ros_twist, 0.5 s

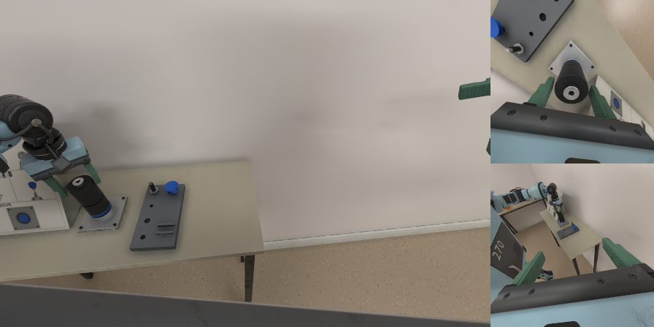R 365 -284 434, 24 88 -41, 97 -24 4, 110. L 431 453 144, 0 0 -100, -64 77 0, 67. Base. Head 4 46. Camera 95 6 601, 69 5 -72, 7 -100 0

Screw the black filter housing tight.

right_twist: {linear: {x: 0.000, y: 0.000, z: 0.000}, angular: {x: 0.00, y: 0.00, z: 0.00}}
right_gripper: {position: 0.110}
left_twist: {linear: {x: 0.001, y: 0.000, z: 0.001}, angular: {x: 0.01, y: 0.01, z: 2.04}}
left_gripper: {position: 0.067}
cmd_vel: {linear: {x: 0.000, y: 0.000}, angular: {z: 0.000}}
head: {pan: 0.00, tilt: 0.00}
